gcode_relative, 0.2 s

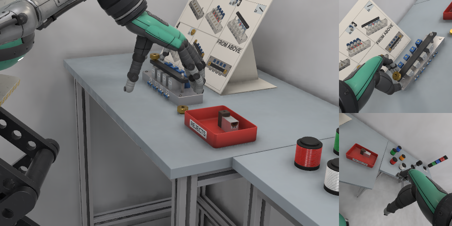R 410 -170 187, 0 0 -100, 99 17 0, 96, tips 15 -12 123, 21 106 124, 4 106 125, -13 107 122, -28 104 102. L 381 424 82, -1 -1 -100, -100 -7 1, 34, tips 15 -22 124, 24 -71 125, 6 -72 125, -10 -40 66, -22 -39 59. Camera 410 -1021 466, 1 93 -36, 100 -1 2

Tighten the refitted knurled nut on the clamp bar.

T2 G91 G1 X0.6 Y-0.2 Z0.4 A0.0 B-0.5 C19.5 S34.3
